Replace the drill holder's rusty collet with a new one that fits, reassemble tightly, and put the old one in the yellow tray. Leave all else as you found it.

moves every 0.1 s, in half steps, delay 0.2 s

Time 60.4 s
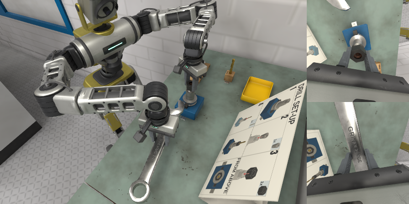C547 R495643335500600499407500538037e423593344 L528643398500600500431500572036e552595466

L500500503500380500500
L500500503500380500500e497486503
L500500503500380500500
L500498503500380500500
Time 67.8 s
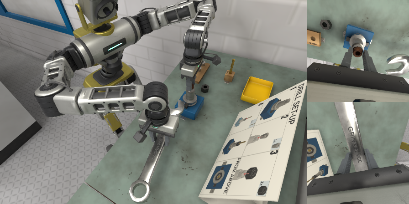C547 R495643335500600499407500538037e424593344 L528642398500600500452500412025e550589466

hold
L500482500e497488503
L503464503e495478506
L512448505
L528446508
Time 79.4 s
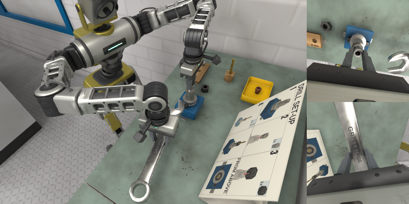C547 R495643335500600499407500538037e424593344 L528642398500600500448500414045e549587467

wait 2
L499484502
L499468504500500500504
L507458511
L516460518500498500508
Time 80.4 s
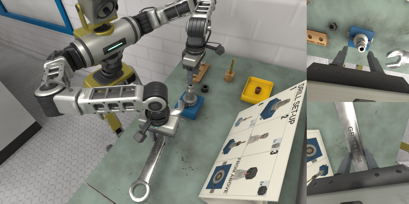C547 R495643335500600499407500538037e424593344 L531633401500600500451500413055e549583471

L559528579500440500500
L559530573500440500500
L545530556500450500500
L530530539501462498500
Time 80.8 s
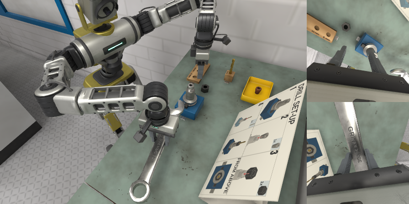C547 R495643335500600499407500538037e423593344 L543638416500600500492500400062e552588490

L525544529501480498500e501516527
L523562525e502522525
L516580518500500500500e504528517
L504588511e506532505
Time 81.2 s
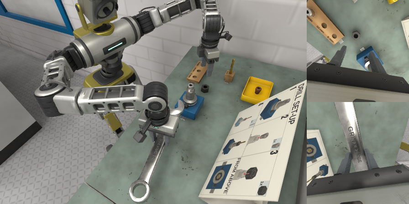C547 R495643335500600499407500538037e423593344 L550647424500600500515500401062e553593497

L500572506e504522501
L500548503
L502522501
hold
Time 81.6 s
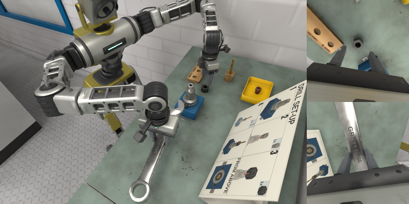C547 R495643335500600499407500538037e423593344 L551662426500600500515500401062e554597498

hold
L500514500
L500530500500498500494
L499542502
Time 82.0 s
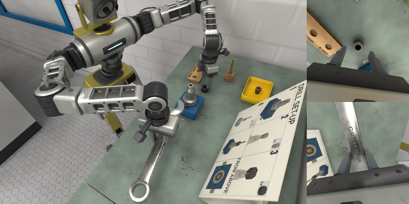C547 R495643335500600499407500538037e423593344 L552665426500600500515500401062e554599498

L497546500
L499540502
L502528501
L502516501
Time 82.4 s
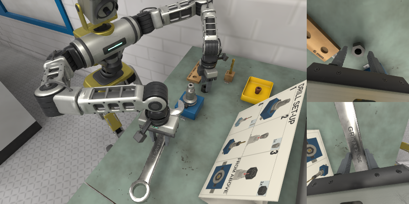C547 R495643335500600499407500538037e423593344 L551674426500600500516500401056e555602496

L500508500
L500504500
hold
hold
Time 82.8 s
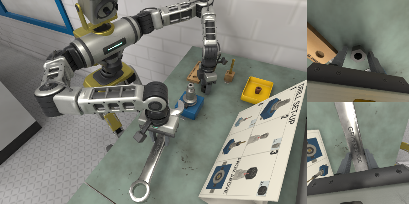C547 R495643335500600499407500538037e423593344 L552677426500600500516500401056e555603496

L499500502500500500469
hold
hold
hold
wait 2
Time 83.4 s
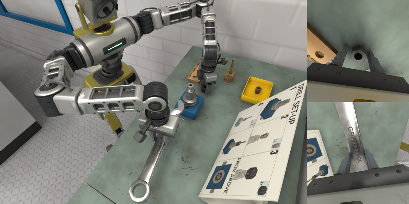C547 R495643335500600499407500538037e423593344 L552677427500600500516500401036e555603496

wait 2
L500484500
L498466499
L498440496
L496422492e496472499
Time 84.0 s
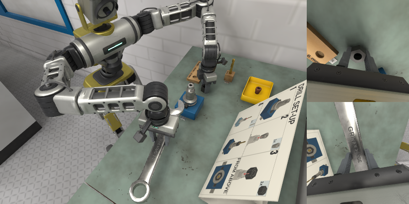C547 R495643335500600499407500538037e424593344 L552675427500600500516500401036e555602497

L490416487e495464493
L484418479e496464483
L474420465500496500500e496464468
L465420452500490500500e494460451
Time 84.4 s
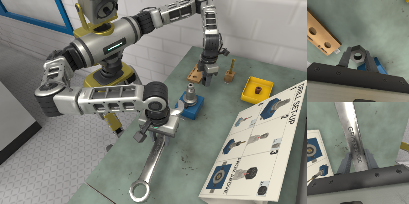C547 R495643335500600499407500538037e424593344 L550659424500600500516500401036e554595495

L455424441500484500500e492456438
L450432435500484500500e488456430
L446442431500484500500e483460423
L443450428500486500500e479464422
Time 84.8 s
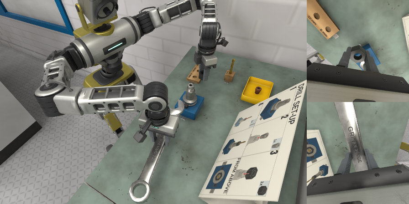C547 R495643335500600499407500538037e424593344 L542643414500600500524500403036e552586483

L448466438499488502500e478472432
L459486453499490502500
L477508475
L489524491498498499500
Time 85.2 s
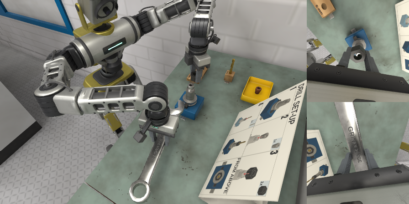C547 R495643335500600499407500538037e424593344 L531634400500600501533501406036e547580469

L497520500
hold
hold
hold
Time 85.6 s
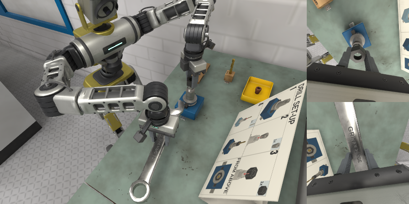C547 R495643335500600499407500538037e424593344 L528638397500600500535500406036e548581467

L500502503
L500506503
L499508504
L500508503
L499510502
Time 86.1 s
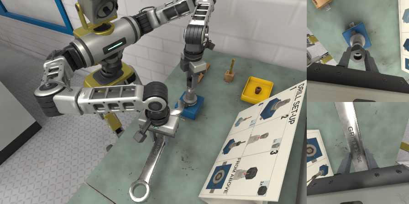C547 R495643335500600499407500538037e423593344 L528639398500600500535500406036e548582468

L499510502
L499510502
L500510500
L500510500
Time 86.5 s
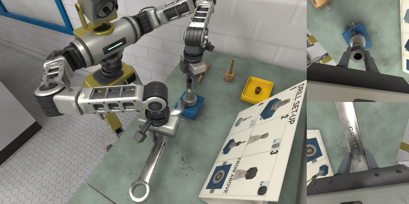C547 R495643335500600499407500538037e423593344 L528641398500600500535500406036e548583468

L500510500
L499506502
hold
hold
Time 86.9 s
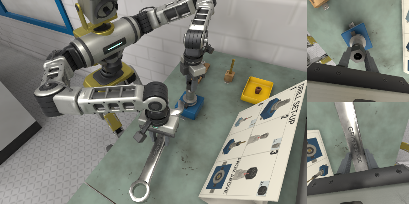C547 R495643335500600499407500538037e423593344 L528643398500600500535500406036e549584467

L502500501500518500500
L502500501500542500500
L502500501500570500500
L502500501500592500500
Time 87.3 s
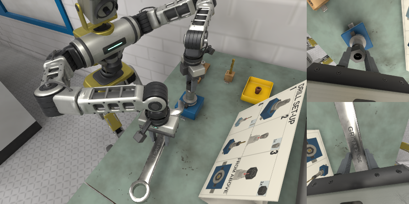C547 R495643335500600499407500538037e423593344 L528643398500600500521500402036e549585467

L502500501500608500500e503510500
L502500504500616500500
L502500504500618500500
L502500504500618500500
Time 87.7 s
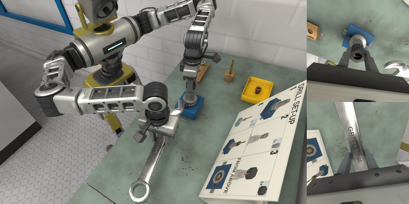C547 R495644335500600499407500538037e423593344 L528643398500600500458500409036e550587467

L502500504500620500500e504514498
L502500504500620500500
L502500504500620500500
L503500503501620498500e503510500
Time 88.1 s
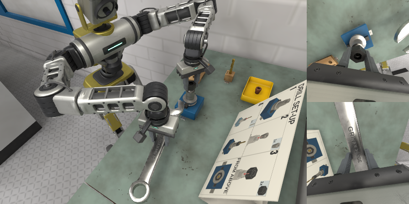C547 R495643335500600500407500538037e423593344 L528643398500600500403500474036e551590467

L503500503500620500500
L503500503500620500500
L503500503500620500500e501508498
L503500503500618500500
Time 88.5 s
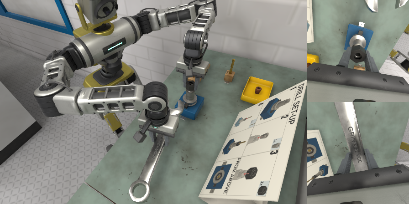C547 R495643335500600499407500538037e423593344 L528643398500600500426500567036e552594466

L505500504498618499500
L505500504498620499500
L505500504500620500500e502508501
L503498503498620499500
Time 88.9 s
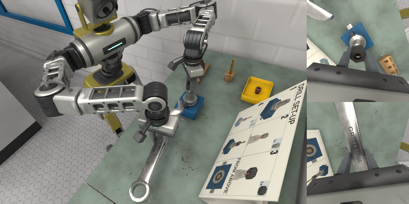C547 R495643335500600500407500538037e423593344 L528643398500600500504500600036e552597466

L503500503498620499500
L504500501500618500500e501508498
L504500501500604500500
L504498501500588500500
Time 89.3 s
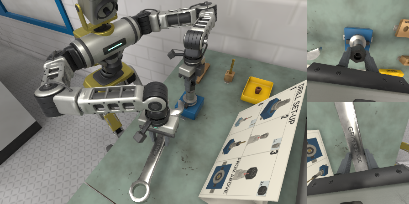C547 R495643335500600499407500538037e424593344 L528643398500600500573500569036e552598465

L503498500500564500500
L503500500500542500515
L502500501500516500500
L500500503499492502500
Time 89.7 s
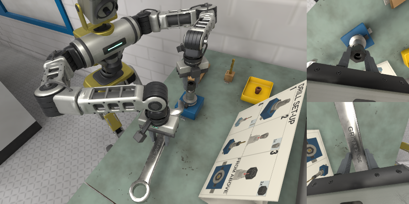C547 R495643335500600499407500538037e424593344 L528643398500600500598500518037e552600465

L499500502499460502500e499490502
L500500500500430500500
L498498499500404500500
L497500500500390500500
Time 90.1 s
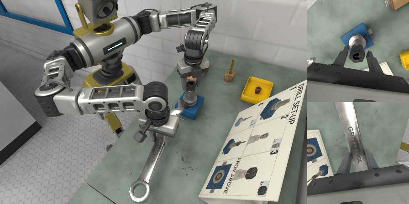C547 R495643335500600499407500538037e424593344 L529644398500600500592500540051e552599466

L499500502500382500500e497486500
L500498500500380500500
L502498501500380500500
L500500500500380500500e497486500
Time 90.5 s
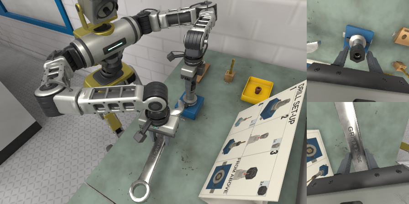C547 R495644335500600499407500538037e424593344 L528643398500600500531500595051e552597466

L500500500500378500500
L500498500500378500500
L499500502500380500500
L499500502500380500500e497486500
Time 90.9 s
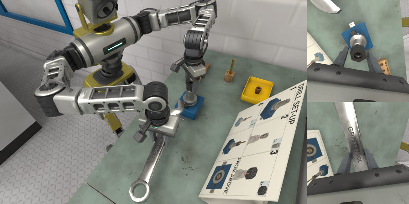C547 R495643335500600499407500538037e423593344 L529643398500600500445500584051e552595466

L499500502500380500500
L502500501500380500500e496484502
L500500503500380500500
L500498503500378500500
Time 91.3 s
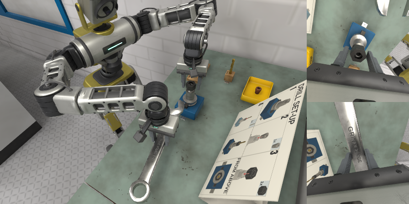C547 R495643335500600499407500538037e424593344 L528644398500600500402500522051e551593466

L500500503500380500500e496484502
L500500500500380500500
L500498500499380502500
L500498500499378502500e495482503
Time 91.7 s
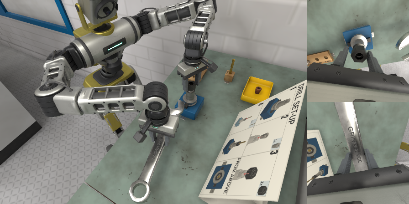C547 R495643335500600499407500538037e423593344 L529644398500600500429501430051e550589467

L499498502500378500500
L497498500500382500500
L498500499500394500500
L500500500500410500500e494484500
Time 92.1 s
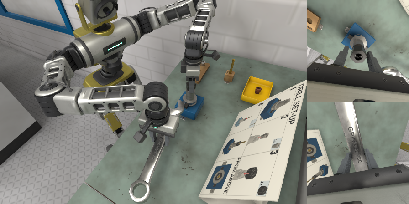C547 R495643335500600499407500538037e424593344 L528643398500600500509500400051e549586467

L500498500500436500500
L499498502500458500475
L497498500500478500500
L498500499500490500500
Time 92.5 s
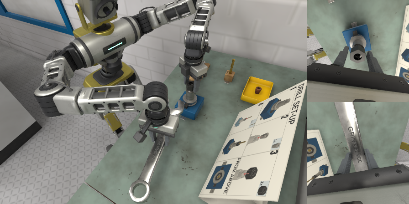C547 R495643335500600499407500538037e424593344 L529643398500600500554500416050e548583467

hold
hold
hold
L497500500500520500500
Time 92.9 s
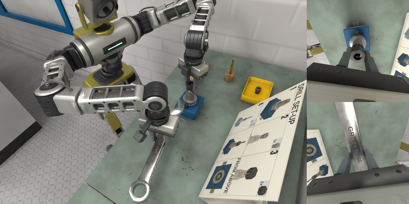C547 R495643335500600499407500538037e424593344 L529643398500600500560500420036e548583467

L497500500500542500500
L497500500500568500500
L499500502500590500500e504512501
L499500502500608500500
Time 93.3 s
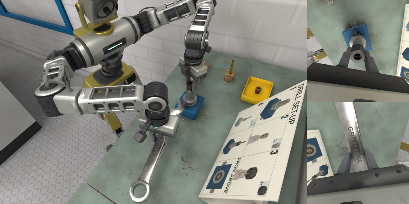C547 R495643335500600499407500538037e424593344 L529643398500600500543500410036e549584467

L499502502500616500500
L497502503500618500500e506514500
L497502503500618500500
L499502504500618500500
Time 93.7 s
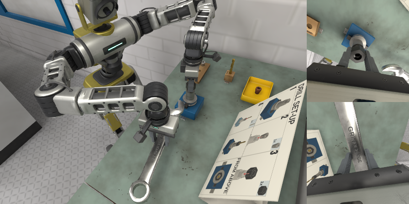C547 R495643335500600499407500538037e423593344 L529643398500600500468500405036e550587467

L499502504500620500500e504514501
L500502506500620500500
L500502506502618501500
L502502507502618501500e504514501
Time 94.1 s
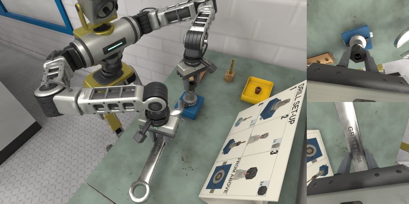C547 R495644335500600500407500538037e423593344 L528643397500600499404500472036e551591466

L502502507501618498500
L502502507501618498500
L503502505501618498500e503514500
L505500507501618498500
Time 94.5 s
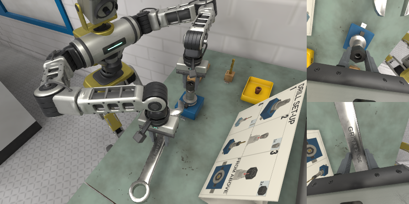C547 R495643335500600499407500538037e423593344 L528643397500600500416500554036e551594466

L505500507501618498500e503508505
L503500505501618498500e503510503
L505500504500618500500
L505500504500618500500e501508498
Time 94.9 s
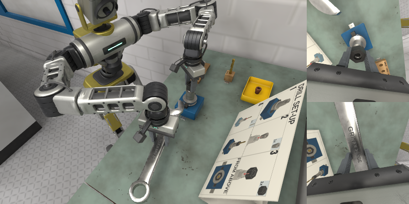C547 R495643335500600500407500538037e423593344 L528643398500600500486500599036e552596466

L506500502498618499500
L504500501498618499500
L506500500498616499500
L506502500498604499500e502508501
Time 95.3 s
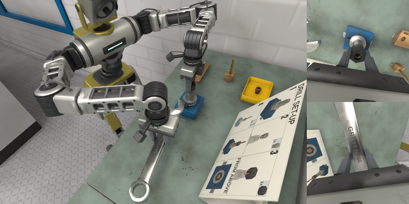C547 R495643335500600499407500538037e424593344 L528644398499600500565500576036e552598465

L506502500498588499500
L504502498498566499500
L503502500498542499515
hold
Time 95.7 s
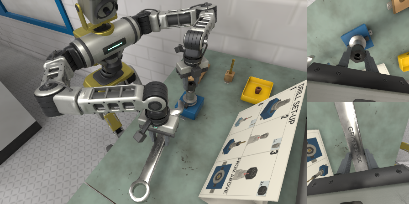C547 R495643335500600499407500538037e424593344 L528644398500600500597500526036e552599465

L501502498500494500500
L501500498500460500500
L500498500500432500500e499488502
L500498500498406499500
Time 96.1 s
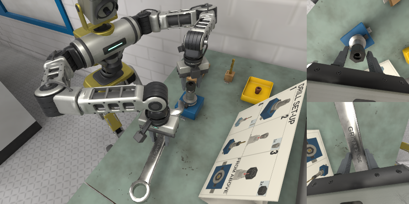C547 R495643335500600499407500538037e424593344 L528644398500600500598500521051e552600465

L499498502498388499500
L499500502500380500500e499490504
L499500502500380500500
L500500500500380500500
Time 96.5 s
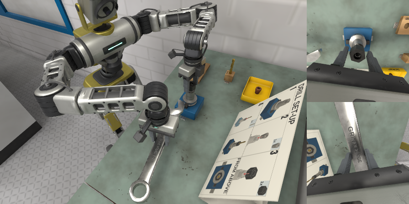C547 R495643335500600499407500538037e424593344 L528644398500600500560500580051e552598465

L500502500500380500500e499488502
L500502500500380500500
L499500502500380500500
L499498502500380500500e497488503
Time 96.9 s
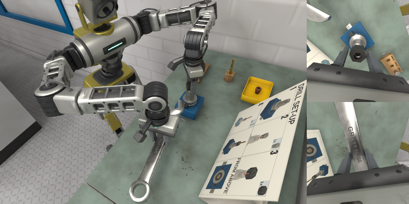C547 R495643335500600499407500538037e423593344 L528644398500600500476500597051e552596466

L500498500500378500500
L500498500500378500500
L502500501500380500500e497486503
L500500503500380500500
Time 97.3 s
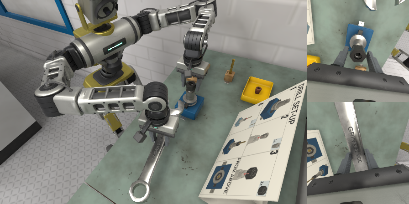C547 R495643335500600499407500538037e423593344 L528644398500600500405500532051e551593466

L500498503500380500500
L500500500500380500500e496484502
L500500500500380500500
L499498502500380500500
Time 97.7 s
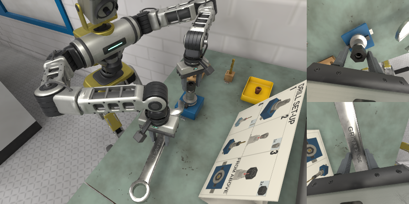C547 R495643335500600499407500538037e423593344 L529644398500600500415500447051e551590467

L500500503500378500500e496484505
L502500501498378499500
L500498500498382499500
L499498502500394500500e494484500
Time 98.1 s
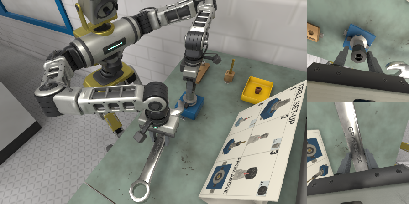C547 R495643335500600499407500538037e424593344 L529644398500600500488500401051e550587467

L499500502500410500500
L500500500500434500500
L500498500500458500475
L500498500500478500500
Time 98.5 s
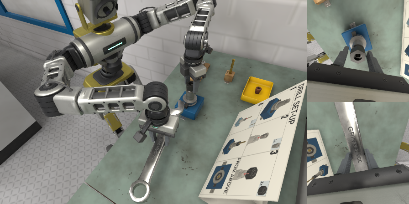C547 R495643335500600499407500538037e424593344 L529644398500600500551500414051e549584467

L497500500500490500500
hold
hold
hold
